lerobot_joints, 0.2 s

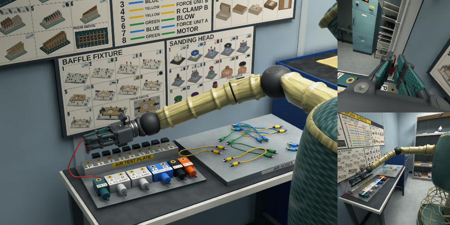R joints 91 17 64 67 40 -33 55, 958 191 141, 24 97 -9, 97 -24 -1, 13. Torso joints 535. Base. Camera -415 921 931, 72 -57 -41, -63 -78 -2
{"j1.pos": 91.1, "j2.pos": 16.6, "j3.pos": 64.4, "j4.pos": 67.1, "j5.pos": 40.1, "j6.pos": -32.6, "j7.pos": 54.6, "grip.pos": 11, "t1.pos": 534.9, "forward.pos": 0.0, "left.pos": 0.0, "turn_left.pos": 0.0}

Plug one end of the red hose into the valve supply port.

{"j1.pos": 89.8, "j2.pos": 15.7, "j3.pos": 63.7, "j4.pos": 63.8, "j5.pos": 39.7, "j6.pos": -34.5, "j7.pos": 54.9, "grip.pos": 0, "t1.pos": 535.0, "forward.pos": 0.0, "left.pos": 0.0, "turn_left.pos": 0.0}
